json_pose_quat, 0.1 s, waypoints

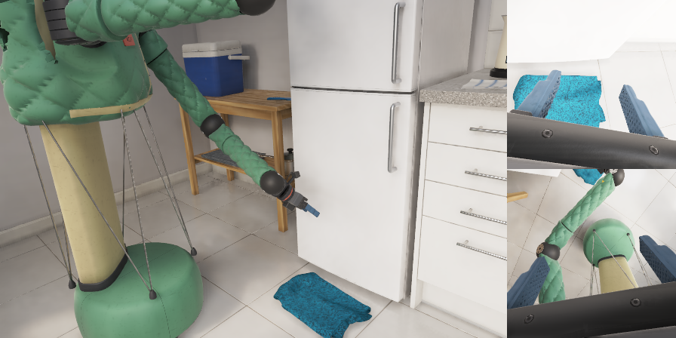R 540 58 1209, 0 0 -100, 0 -100 0, 110. L 750 -32 463, 68 21 -70, 43 -89 14, 72. Camera 620 -1380 1128, -5 94 -33, 100 3 -8
{"right": {"position": [0.540, 0.058, 1.209], "rotation": [0.000, 1.000, 0.000, -0.001], "gripper": 0.110}, "left": {"position": [0.750, -0.032, 0.463], "rotation": [0.020, -0.893, -0.230, -0.386], "gripper": 0.072}}

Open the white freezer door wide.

{"right": {"rotation": [0.001, 1.000, 0.000, -0.001]}, "left": {"position": [0.777, -0.044, 0.512], "rotation": [0.029, -0.869, -0.197, -0.453], "gripper": 0.069}}
